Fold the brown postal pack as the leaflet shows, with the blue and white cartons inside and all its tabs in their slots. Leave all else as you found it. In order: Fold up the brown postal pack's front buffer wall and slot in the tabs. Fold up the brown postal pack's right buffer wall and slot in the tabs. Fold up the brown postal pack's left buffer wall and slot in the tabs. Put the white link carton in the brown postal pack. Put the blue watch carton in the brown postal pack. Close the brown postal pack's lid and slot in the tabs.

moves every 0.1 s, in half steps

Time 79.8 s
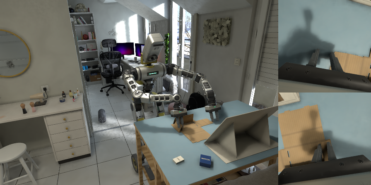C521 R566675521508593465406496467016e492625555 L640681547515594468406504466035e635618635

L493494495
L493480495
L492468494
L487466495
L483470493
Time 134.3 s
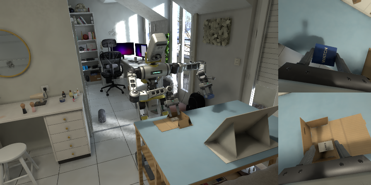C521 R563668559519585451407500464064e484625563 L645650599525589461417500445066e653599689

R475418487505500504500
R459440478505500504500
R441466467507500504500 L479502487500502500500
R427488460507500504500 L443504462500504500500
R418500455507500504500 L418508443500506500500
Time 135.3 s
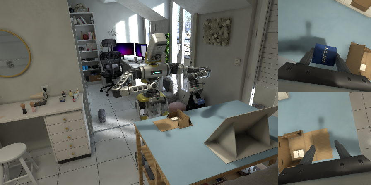C521 R528657539513592462407498463064e449614565 L616653578522589460412500452066e652611653

R432546464507502504500 L413508439498508499500
R439562469507500504500 L413508439498508499500
R455552476 L413508439500508500500
R479526488502500501500 L413508439500508500500
L412508441500506500500
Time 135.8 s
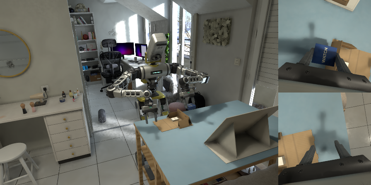C521 R514669532510594467407497464064e439616570 L592656561520589458409500458066e639616626

L412508441499506502500
L411508438499508502500
L413508439498508499500
L433504454498506499500
L467502478
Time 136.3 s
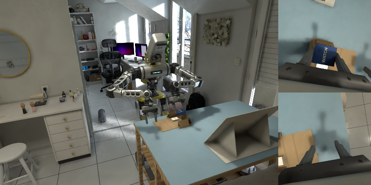C521 R514669532510594467407497464064e440616570 L570658545517589458407501463066e619618609

hold
hold
hold
hold
hold
hold
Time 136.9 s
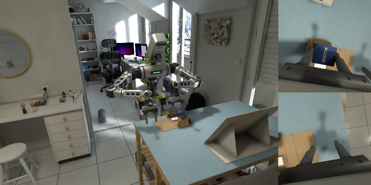C521 R514669532510594467407497464064e440616570 L569658544517589457407500464066e619618608

L501534498
L501568498
L500582500e497532509
L500574500e496526507
L500558500
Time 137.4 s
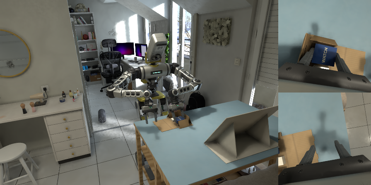C521 R514669532510594467407497464064e440617570 L569676544517589457407500464066e618624610

L500540500
L499520502
hold
hold
R500500500500500500496 L500502500500500500514
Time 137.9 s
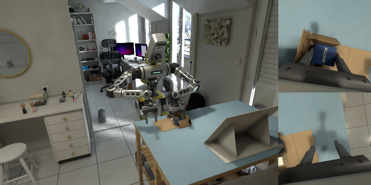C521 R514669532510594467407497464064e440617570 L569679544517589457407500464066e617626611

L500502500500500500509
hold
hold
L500492500
L500458500
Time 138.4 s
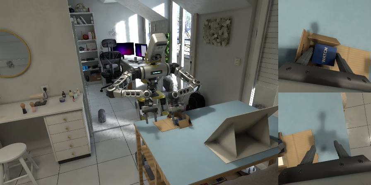C521 R514669532510594467407497464060e440617570 L569678544517589457407500464075e617626611

L500422500501500503500
L503412503501500509500
L506422508503502516500
L510438514504502525500
L516454520505504529500
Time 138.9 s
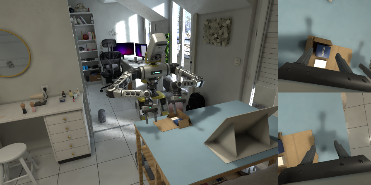C521 R514669532510594467407497464060e440617570 L570657546503591459407487465075e624619612

L524472529506504532500
L530488536506504534500
L537498540506502534500
L539504541504502531500
L525504525502502520500
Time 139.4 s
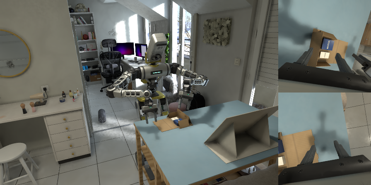C521 R514669532510594467407497464060e439617570 L579655556475589463414462466075e638622629

hold
hold
hold
hold
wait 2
R504536499 L500532500502500501460
